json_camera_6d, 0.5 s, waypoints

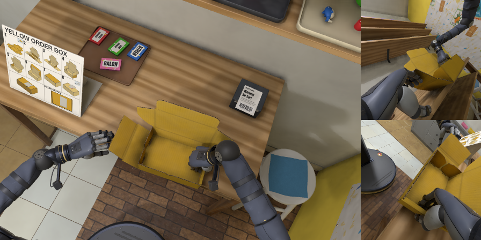R 82 183 1003, 23 48 85, -92 -17 35, 5, tips 16 37 123, 23 56 124, 5 57 122, -12 59 120, -27 59 108. L -252 103 991, 72 3 69, -62 47 63, 61, tips 15 -8 124, 21 -84 125, 4 -85 125, -12 -86 122, -27 -88 109. Base. Camera 1812, 8 -40 -91
{"right": {"position": [0.082, 0.183, 1.003], "rotation": [-0.314, 0.861, -0.400, -0.922, -0.175, 0.346], "gripper": 0.005, "thumb": [0.016, 0.037, 0.123], "index": [0.023, 0.056, 0.124], "middle": [0.005, 0.057, 0.122], "ring": [-0.012, 0.059, 0.120], "little": [-0.027, 0.059, 0.108]}, "left": {"position": [-0.252, 0.103, 0.991], "rotation": [0.306, 0.881, -0.361, -0.622, 0.472, 0.625], "gripper": 0.061, "thumb": [0.015, -0.008, 0.124], "index": [0.021, -0.084, 0.125], "middle": [0.004, -0.085, 0.125], "ring": [-0.012, -0.086, 0.122], "little": [-0.027, -0.088, 0.109]}, "base": [0.000, 0.000, 0.000]}

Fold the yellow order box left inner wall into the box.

{"right": {"position": [0.084, 0.185, 1.014], "rotation": [-0.313, 0.859, -0.405, -0.920, -0.168, 0.355], "gripper": 0.000, "thumb": [0.020, 0.071, 0.105], "index": [0.020, 0.040, 0.117], "middle": [0.005, 0.052, 0.121], "ring": [-0.012, 0.060, 0.120], "little": [-0.027, 0.059, 0.109]}, "left": {"position": [-0.217, 0.086, 0.968], "rotation": [0.106, 0.912, -0.396, -0.659, 0.363, 0.659], "gripper": 0.068, "thumb": [0.015, -0.006, 0.124], "index": [0.022, -0.090, 0.125], "middle": [0.004, -0.087, 0.125], "ring": [-0.012, -0.088, 0.122], "little": [-0.027, -0.088, 0.109]}, "base": [0.000, 0.000, 0.000]}
